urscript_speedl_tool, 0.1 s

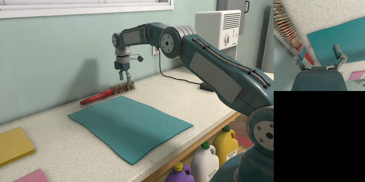R -73 312 962, 2 100 -2, 50 -3 -87, 70. Base. Camera 405, -2 35 94, 100 5 0

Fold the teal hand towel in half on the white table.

speedl(in_tool([-0.045, -0.084, 0.133, 0.04, 0.02, -0.49]), a=5)
rq_move(1)
set_base([0.000, 0.000, 0.00])
